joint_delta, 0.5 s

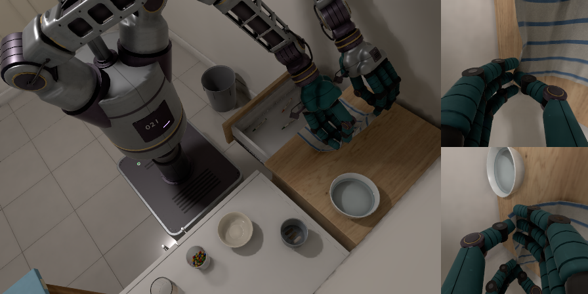R joints -62 81 -14 81 -80 34 -53, 693 434 271, 72 2 -70, -70 1 -72, 0, tips 0 -11 230, 37 9 233, 0 16 235, -37 9 233. L joints 90 60 62 107 60 -17 -140, 702 629 271, 72 -1 -70, -70 0 -72, 0, tips 0 12 233, 37 -3 232, 0 -15 236, -37 -1 233. Torso joints 181. Camera 924 -135 1220, -46 22 -86, 65 74 -15

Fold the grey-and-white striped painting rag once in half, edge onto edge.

R531553490435489483494500t500504498i500500500m500494498r500500500 L456556485440474488496500t500490496i500499501m500511496r500500500 T491
